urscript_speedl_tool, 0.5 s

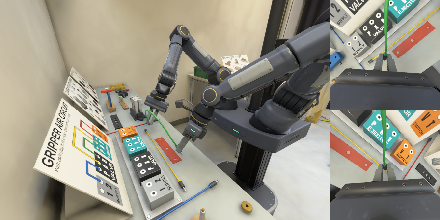R -89 370 660, -41 88 -23, -89 -33 32, 12. L 43 367 448, -49 87 -4, 29 21 94, 12. Base. Camera 468, -2 42 91, 100 4 0

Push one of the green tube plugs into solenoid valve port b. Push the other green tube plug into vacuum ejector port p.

speedl(in_tool([0.096, 0.001, 0.015, -0.08, 0.44, 0.53]), a=5) # right
rq_move(254) # right
speedl(in_tool([0.096, -0.035, 0.038, 0.06, 0.49, -0.32]), a=5) # left
rq_move(255) # left
set_base([0.000, 0.000, 0.000])
